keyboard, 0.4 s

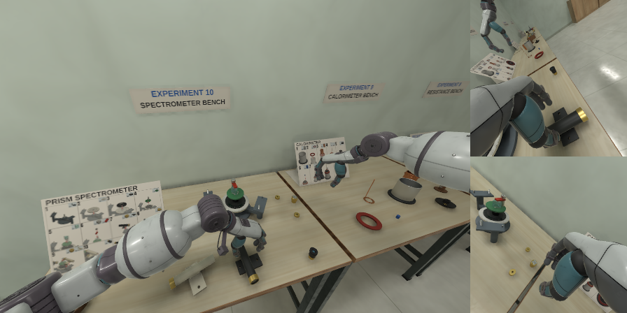R 427 446 587, 0 100 -1, -48 1 88, 41, tips 22 27 154, 34 88 155, 9 89 154. L 48 594 353, 0 100 1, -93 0 -36, 62, tips 21 -17 153, 34 -99 155, 9 -99 154. Base. Head -9 29. Camera 1557, 0 48 88, 100 0 0

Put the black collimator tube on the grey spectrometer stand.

R> r1 x1 L> f24 s6
